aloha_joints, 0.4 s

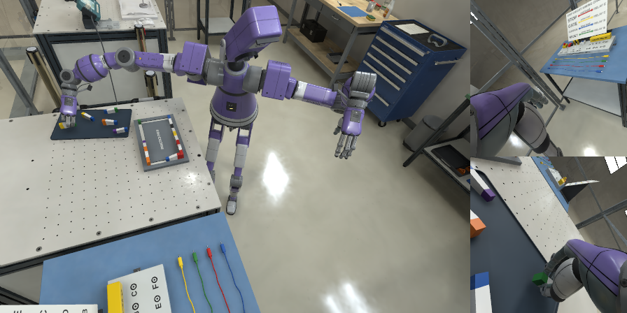R joints 70 92 -93 34 -7 58 61, 279 -765 49, 15 -31 -94, 90 44 0, 10, tips 15 34 124, 23 58 125, 6 60 125, -10 40 59. L joints 42 84 26 108 88 -101 15, 377 442 351, 0 0 -100, -100 0 0, 96, tips 15 12 123, 21 -106 124, 4 -106 125, -13 -107 122. Torso joints 473. Base. Camera 1088 114 978, -66 -3 -75, -17 98 11
[0.725, 1.473, 0.455, 1.879, 1.533, -1.761, 0.268, 1.00, 0.015, 0.012, 0.123, 0.021, -0.106, 0.124, 0.004, -0.106, 0.125, -0.013, -0.107, 0.122, 1.229, 1.598, -1.617, 0.601, -0.116, 1.015, 1.059, 0.11, 0.015, 0.034, 0.124, 0.023, 0.058, 0.125, 0.006, 0.060, 0.125, -0.010, 0.040, 0.059, 0.473, 0.000, 0.000, 0.000]

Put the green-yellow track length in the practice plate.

[0.724, 1.475, 0.453, 1.878, 1.533, -1.759, 0.268, 1.00, 0.015, 0.012, 0.123, 0.021, -0.106, 0.124, 0.004, -0.106, 0.125, -0.013, -0.107, 0.122, 1.265, 1.656, -1.499, 0.605, -0.291, 1.368, 0.829, 0.00, 0.016, 0.041, 0.122, 0.023, 0.054, 0.124, 0.007, 0.057, 0.124, -0.010, 0.042, 0.057, 0.473, 0.000, 0.000, 0.000]
